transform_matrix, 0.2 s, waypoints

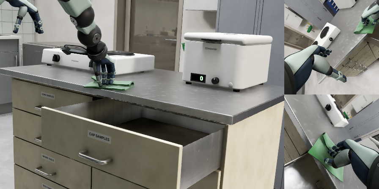R 575 -204 179, 12 3 -99, 95 30 12, 17, tips 12 26 104, 17 56 105, 3 56 105, -10 56 103. L 459 35 338, 0 0 -100, -100 0 0, 81, tips 13 10 103, 18 -89 104, 3 -89 105, -11 -90 102. Camera -291 -1030 388, 78 59 -20, 61 -79 5
right matrix: -0.298 0.948 0.117 0.575 0.955 0.296 0.031 -0.204 -0.005 0.121 -0.993 0.179; gripper: 0.017; thumb: 0.012 0.026 0.104; index: 0.017 0.056 0.105; middle: 0.003 0.056 0.105; ring: -0.010 0.056 0.103
left matrix: 0.000 -1.000 -0.001 0.459 -1.000 0.000 0.002 0.035 -0.002 0.001 -1.000 0.338; gripper: 0.081; thumb: 0.013 0.010 0.103; index: 0.018 -0.089 0.104; middle: 0.003 -0.089 0.105; ring: -0.011 -0.090 0.102

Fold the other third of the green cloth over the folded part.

right matrix: -0.298 0.950 0.097 0.577 0.955 0.296 0.029 -0.203 -0.001 0.101 -0.995 0.175; gripper: 0.029; thumb: 0.012 0.016 0.105; index: 0.017 0.060 0.105; middle: 0.003 0.060 0.105; ring: -0.010 0.060 0.103
left matrix: 0.000 -1.000 -0.002 0.460 -1.000 0.000 0.003 0.035 -0.003 0.002 -1.000 0.338
